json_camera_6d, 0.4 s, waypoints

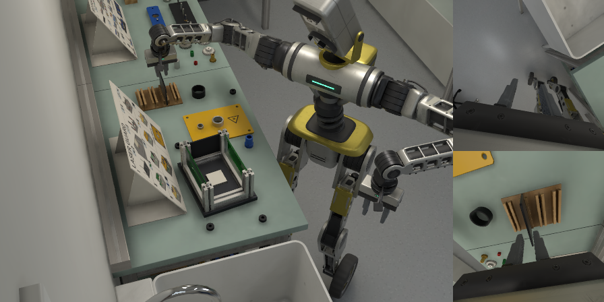R -246 -298 2178, -6 51 86, -96 22 -19, 20. L 423 181 1642, 0 70 72, -84 -39 38, 44. Base. Camera 1475, 0 -70 -72
{"right": {"position": [-0.246, -0.298, 2.178], "rotation": [0.283, 0.835, -0.472, -0.957, 0.216, -0.193], "gripper": 0.020}, "left": {"position": [0.423, 0.181, 1.642], "rotation": [-0.545, 0.603, -0.582, -0.838, -0.390, 0.381], "gripper": 0.044}, "base": [0.000, 0.000, 0.000]}

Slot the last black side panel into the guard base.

{"right": {"position": [-0.246, -0.264, 2.212], "rotation": [0.279, 0.837, -0.471, -0.957, 0.204, -0.204], "gripper": 0.020}, "left": {"position": [0.423, 0.181, 1.642], "rotation": [-0.545, 0.603, -0.582, -0.838, -0.390, 0.381], "gripper": 0.044}, "base": [0.000, 0.000, 0.000]}
